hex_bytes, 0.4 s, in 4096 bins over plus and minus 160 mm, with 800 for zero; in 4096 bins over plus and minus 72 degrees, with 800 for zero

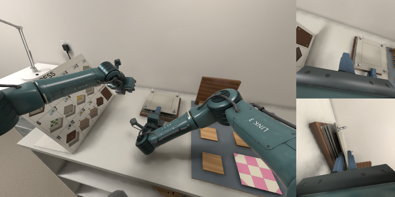R 52 451 483, 29 7 95, 2 -100 6, 13. L -91 369 544, 23 76 60, 96 -9 -25, 0. Base. Head -12 38. Camera 509, 0 61 79, 100 0 0

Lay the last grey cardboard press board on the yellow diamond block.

8008066F3800800800E12800800800800800800FFF800800800800800
